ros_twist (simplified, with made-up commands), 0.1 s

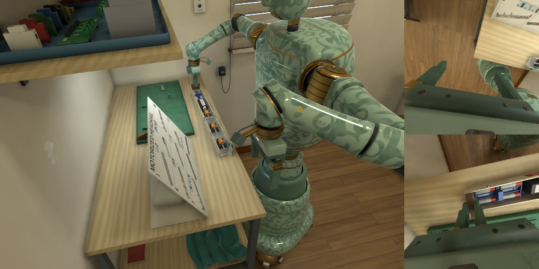R 336 -546 62, 1 1 -100, -3 100 1, 13. L 310 384 247, 0 1 -100, 0 -100 -1, 110. Base. Camera 539 814 735, -13 -78 -61, -98 21 -6

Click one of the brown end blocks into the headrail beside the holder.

right_twist: {linear: {x: 0.001, y: 0.003, z: -0.073}, angular: {x: 0.00, y: 0.00, z: 0.00}}
right_gripper: {position: 0.000}
left_twist: {linear: {x: 0.000, y: 0.000, z: 0.000}, angular: {x: 0.00, y: 0.00, z: 0.00}}
left_gripper: {position: 0.110}
cmd_vel: {linear: {x: 0.000, y: 0.000}, angular: {z: 0.00}}
